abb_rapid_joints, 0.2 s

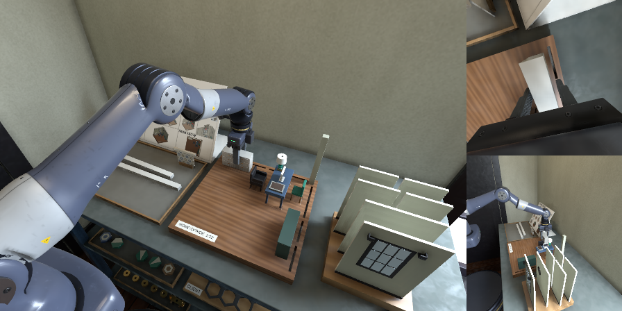R joints 13 76 33 0 70 -101, 698 -147 80, 0 0 -100, 100 -3 0, 49. Torso joints 537. Base. Camera 56 -373 660, 71 28 -65, 37 -93 1
MoveAbsJ [13.0,76.4,33.5,-0.1,69.9,-101.0], vmax, fine, tool0;
g_MoveTo 49.0;
Set_torso [537.1];
Set_base [0.0,0.0,0.0];

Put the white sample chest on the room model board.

MoveAbsJ [13.1,76.2,33.9,0.0,69.6,-101.1], vmax, fine, tool0;
g_MoveTo 51.7;
